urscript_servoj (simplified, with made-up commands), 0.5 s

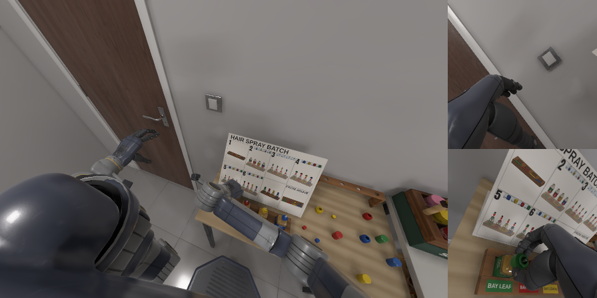R joints -29 36 -54 80 -9 -105 92, 376 123 109, 0 -1 -100, 95 -31 0, 22, tips 15 28 124, 24 63 125, 7 66 125, -10 42 56, -22 42 51. L joints 93 6 -17 114 78 -81 -58, 365 453 292, 71 1 -71, -71 -1 -71, 96, tips 15 12 123, 21 -106 124, 4 -106 125, -13 -107 122, -28 -104 102. Torso joints 732. Base. Camera 105 32 732, 62 26 -74, 39 -92 0
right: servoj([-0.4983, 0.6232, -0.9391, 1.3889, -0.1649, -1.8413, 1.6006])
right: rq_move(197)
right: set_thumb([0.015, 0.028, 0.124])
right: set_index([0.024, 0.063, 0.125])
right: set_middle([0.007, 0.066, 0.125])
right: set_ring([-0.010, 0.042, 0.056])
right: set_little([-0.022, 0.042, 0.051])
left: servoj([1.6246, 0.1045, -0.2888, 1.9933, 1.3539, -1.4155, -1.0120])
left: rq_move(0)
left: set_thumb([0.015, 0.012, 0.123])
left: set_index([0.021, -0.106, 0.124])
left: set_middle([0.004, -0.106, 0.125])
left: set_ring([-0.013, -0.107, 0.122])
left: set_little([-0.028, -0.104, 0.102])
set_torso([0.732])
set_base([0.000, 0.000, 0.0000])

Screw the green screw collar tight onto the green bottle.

right: servoj([-0.2038, 0.5215, -1.1176, 1.5928, -0.1147, -1.5409, 1.1060])
right: rq_move(177)
right: set_thumb([0.015, 0.024, 0.124])
right: set_index([0.024, 0.068, 0.126])
right: set_middle([0.006, 0.070, 0.125])
right: set_ring([-0.010, 0.043, 0.056])
right: set_little([-0.021, 0.042, 0.051])
left: servoj([1.6242, 0.1037, -0.2892, 1.9935, 1.3534, -1.4148, -1.0128])
